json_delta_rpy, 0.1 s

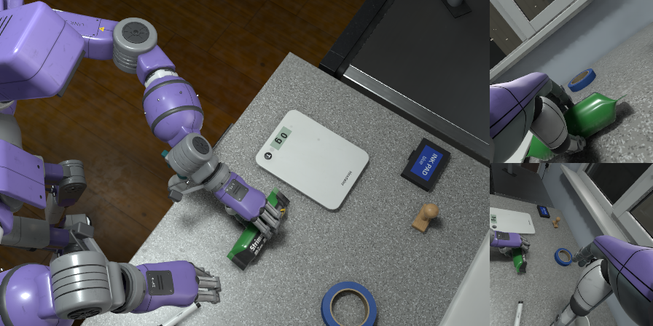R 386 -461 635, 0 0 -100, 100 0 0, 96, tips 15 -12 123, 21 106 124, 4 106 125, -13 107 122. L 573 -300 330, 32 -31 -90, -64 63 -45, 45, tips 15 -17 124, 21 -78 126, 4 -78 126, -12 -77 122. Camera 412 -662 1591, 12 38 -92, 98 -20 5

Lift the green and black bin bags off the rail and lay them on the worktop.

{"left": {"grip": 0.49, "ring": {"ring_x": 0.0, "ring_y": -1.2, "ring_z": 0.1}}}
